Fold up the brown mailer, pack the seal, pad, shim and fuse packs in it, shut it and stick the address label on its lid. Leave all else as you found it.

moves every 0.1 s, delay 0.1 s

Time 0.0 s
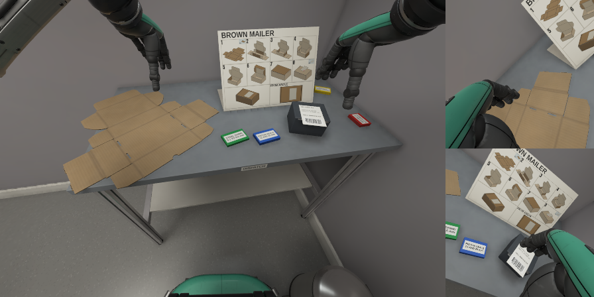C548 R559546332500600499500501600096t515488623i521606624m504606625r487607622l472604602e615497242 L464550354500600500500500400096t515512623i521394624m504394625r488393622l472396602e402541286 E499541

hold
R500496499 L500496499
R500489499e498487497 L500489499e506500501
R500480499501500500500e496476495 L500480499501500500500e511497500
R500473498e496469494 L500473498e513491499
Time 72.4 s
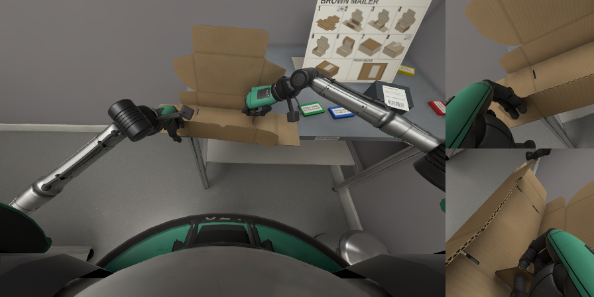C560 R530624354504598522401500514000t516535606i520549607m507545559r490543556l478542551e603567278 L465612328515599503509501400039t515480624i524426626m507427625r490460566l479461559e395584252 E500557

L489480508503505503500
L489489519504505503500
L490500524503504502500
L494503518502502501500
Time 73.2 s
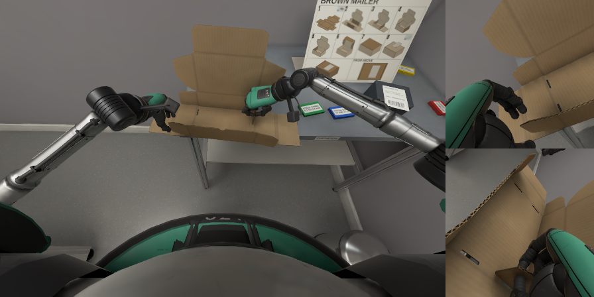C560 R530624354503598522401500514000t516535606i520549607m507545559r490543556l478542551e603567278 L459606334511599508501508400039t515480624i524426626m507427625r490460566l479461559e390578252 E500557

L501507509500511502500t500498500i500502500m500502500
L502509510500514502500t501493499i500504499m499504499r500500499l500500499
L502508510500514502500t500497500i500503500m500503500r499500500l500500501
L502508510500513502500t500496499m500503499r500500499l500499500
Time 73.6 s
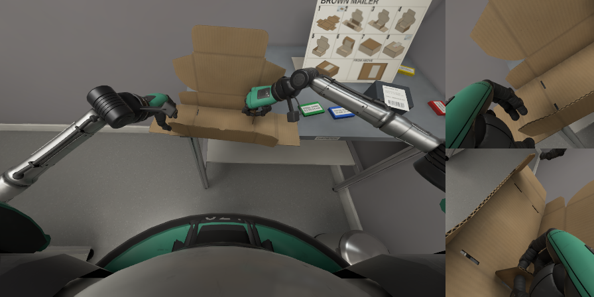C560 R530624354503598522401500514000t516535606i520549607m507545559r490543556l478542551e603567278 L460609337510599507485509401030t515475624i524430625m506430625r490460566l479461559e389577252 E500557

L502510509499512501500t499500500m500501500r500500501l500500501
L502516506499508501500t500497500i500504500m500504500
L501521504
L501517502t500501500i500501499m500499500
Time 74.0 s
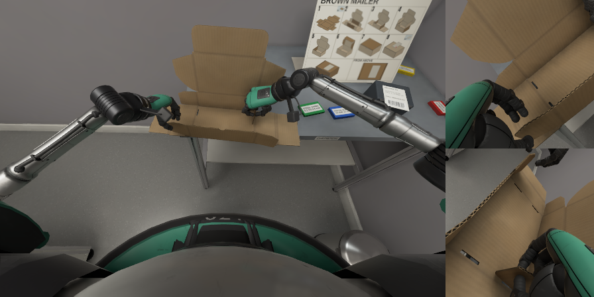C560 R530624354503598522401500514000t516535606i520549607m507545559r490543556l478542551e603567278 L460614339509599506472508404025t515473624i524434626m506434625r490460566l479461560e388576254 E500557

Lt500495499i500503499m500502499r500500499l500500499
Lt500499500i500501500m500501500
Li500500501m500501500
Lt500495499i500502499m500503499r500500498l501500499
Lt500497500i500504500m500504500r500500501l501500500
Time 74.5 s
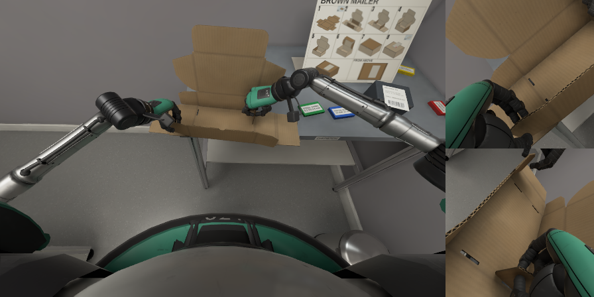C560 R530624354503598522401500514000t516535606i520549607m507545559r490543556l478542551e603567278 L460616339509599506472508404021t515471624i524436625m506435625r490460566l478461559e389577253 E500557

Lt500498501i500504500r500500501
Lt500499501i500503501m500503501l500500501
Lt500497500i500504500m500504500
Lt500496500i500505500m500504500
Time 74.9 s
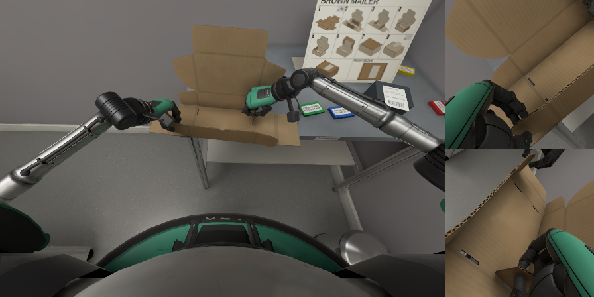C560 R530624354503598522401500514000t516535606i520549607m507545559r490543556l478542551e603567278 L460616339509599506472508404013t515468624i524440625m506439625r490460566l479461559e389577253 E500557

Lt500496500i500506500m500505500
Lt500496500i500505500m500504500
Lt500496500i500505500m500505500
Lt500496500m500505500
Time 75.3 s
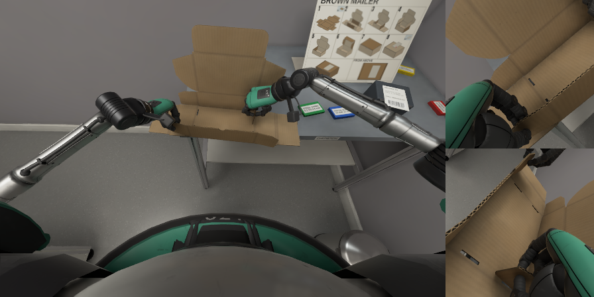C560 R530624354503598522401500514000t516535606i520549607m507545559r490543556l478542551e603567278 L460616339509599506472508404003t515463624i524446626m506445625r490460566l479461560e389577253 E500557

Lt500497499i499503499m500501500
Lt501491497i498505498m499502498r500500497l500500498
Lt501485494i498507496m499504496l501500497
Lt501486495i498507497r500500497
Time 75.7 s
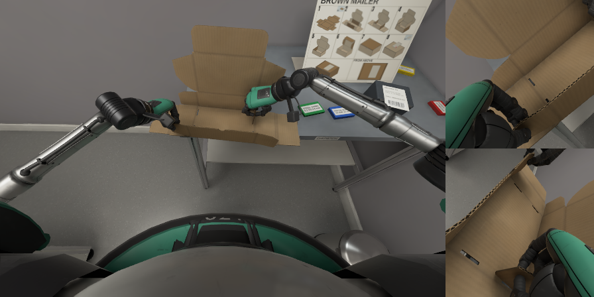C560 R530624354504598522401500514000t516535606i520549607m507545559r490543556l478542551e603567278 L460616339509599506472508404000t515462625i524448626m506447625r490460565l479461559e389577253 E500557

Lt501486495i498508497m500506498r500500497l501499497
Lm500506498r500500497
Li498509497r500500497l500500498
Lr500500497l500500498
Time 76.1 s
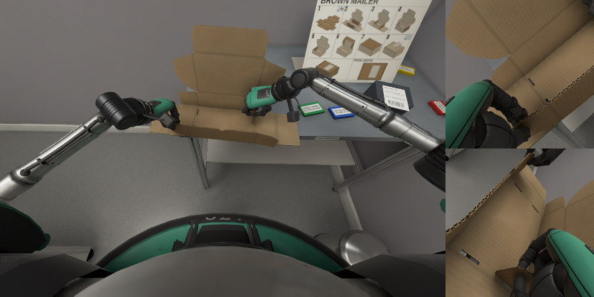C560 R530624354503598522401500514000t516535606i520549607m507545559r490543556l478542551e603567278 L460616339509599506472508404000t515461624i524448626m506447625r490460561l479460555e389577253 E500557

hold
Lr500499498l500499498
L500501503
hold
L500500503r499499499l500499499
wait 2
